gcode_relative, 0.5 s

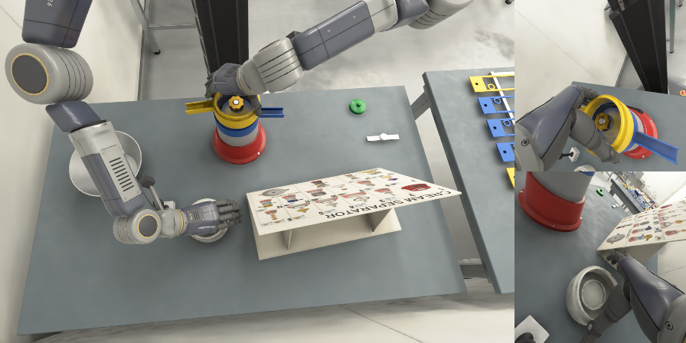R 494 -241 40, 0 0 -100, 0 100 0, 96, tips 15 -37 106, 22 130 107, 4 130 108, -13 131 104, -31 125 83. L 277 -73 218, 1 0 -100, 84 54 1, 96, tips 15 19 120, 21 -106 124, 4 -105 125, -12 -103 122, -28 -99 105. Base. Camera 655 -171 791, -30 13 -94, 34 94 2

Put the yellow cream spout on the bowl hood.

T1 G91 G1 X-0.3 Y0.0 Z-3.3
T2 G91 G1 X0.1 Y0.1 Z-8.7 A0.0 B0.0 C0.0 S95.2
T2 M100 (thumb) 1.1 1.0 0.0
